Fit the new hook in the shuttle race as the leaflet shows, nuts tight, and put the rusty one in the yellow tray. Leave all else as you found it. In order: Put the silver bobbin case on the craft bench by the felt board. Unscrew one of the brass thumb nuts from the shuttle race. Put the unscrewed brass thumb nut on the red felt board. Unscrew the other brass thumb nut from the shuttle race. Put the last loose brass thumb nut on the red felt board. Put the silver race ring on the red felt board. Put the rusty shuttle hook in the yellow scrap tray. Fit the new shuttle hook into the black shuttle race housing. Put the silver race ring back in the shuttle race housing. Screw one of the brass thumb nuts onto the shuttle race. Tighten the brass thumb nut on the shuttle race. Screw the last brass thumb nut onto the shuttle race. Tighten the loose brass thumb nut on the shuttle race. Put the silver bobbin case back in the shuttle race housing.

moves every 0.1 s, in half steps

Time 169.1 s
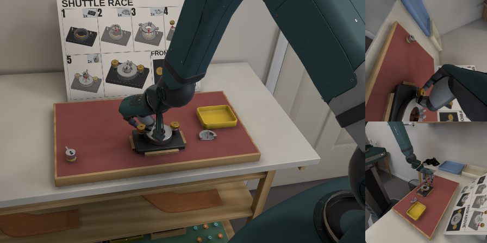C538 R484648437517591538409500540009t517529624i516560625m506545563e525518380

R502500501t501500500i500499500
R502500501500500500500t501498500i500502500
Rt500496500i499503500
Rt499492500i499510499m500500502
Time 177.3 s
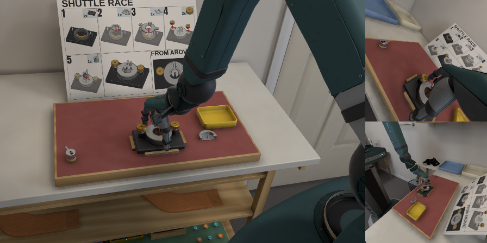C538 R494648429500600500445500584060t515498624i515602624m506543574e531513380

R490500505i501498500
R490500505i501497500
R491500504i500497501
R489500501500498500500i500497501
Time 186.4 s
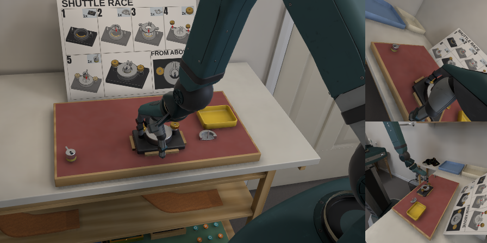C538 R491647423500600500441500581055t515498624i516592626m506543574e529512377

R514498508500504500500i497502499
R510498507i498504499
R508498507500504500500i499505499
R508500509i499506499
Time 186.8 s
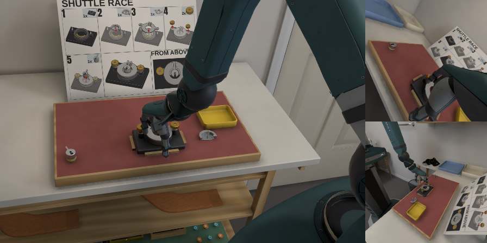C538 R494647423500600500443500582055t515498624i514591626m506543574e530512378

R507500510i500507499
R507500512500502500500i500508499
R505500512
R502500513500502500500i499509498
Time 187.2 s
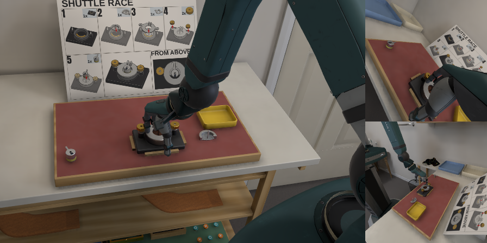C538 R495647425500600500444500583055t515498624i515592626m506543574e531512379

R502500515
R499500516502502501500i500510497
R498500514i501510497
R495498511500502500500
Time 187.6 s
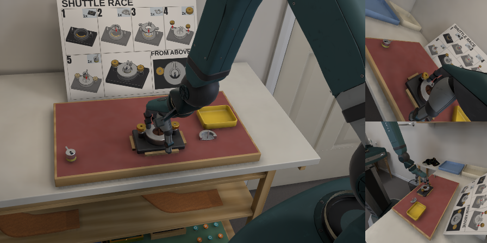C538 R496647427500600500445500583057t515498624i513596625m506543574e531512379

R493498510i502507499
R493498510
R493500508i502501500
R494500507i501498501
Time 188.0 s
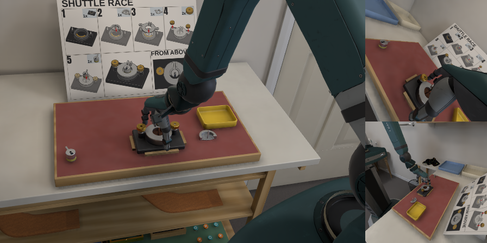C538 R494647430500600500445500584060t515498624i515603624m506543574e531513380

R492500506i500495501
R490500505i500494501
R491500504500498500500i500495501
R491500502i500497501
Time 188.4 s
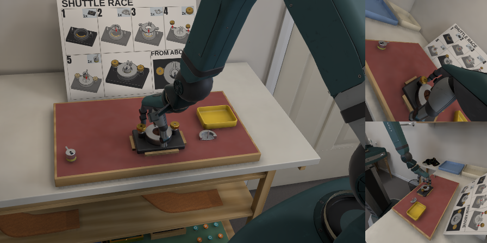C538 R492647431500600500445500583058t515498624i515597625m506543574e531513380

R489500501
R489500501500498500500
R490500499
R488500497i501498500
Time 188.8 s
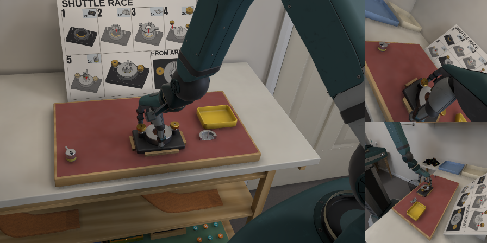C538 R491647431500600500444500583057t515498624i515597625m506543574e530514380

R488500497500498500500
R489500503
R491500510
R493500508
